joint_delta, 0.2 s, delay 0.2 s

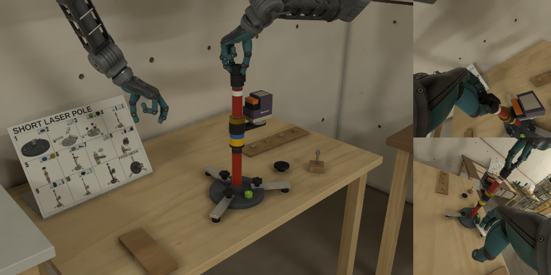R joints -26 96 -76 122 -100 -34 129, 29 -356 293, 0 0 -100, 62 78 0, 57, tips 15 11 124, 24 82 125, 7 83 125, -10 40 66. L joints 50 2 -88 101 86 -87 -73, 173 -128 433, 0 -1 -100, 99 17 0, 23, tips 15 -27 124, 23 -64 125, 6 -65 125, -10 -43 56. Torso joints 635. Base. Camera 1109 -988 805, -71 56 -42, 63 78 -2

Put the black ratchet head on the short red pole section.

R500501499501500499500501t500499500i500500500r500500500 L496503495495496504493485t501480494i499508498m500511495r500500500 B500500500
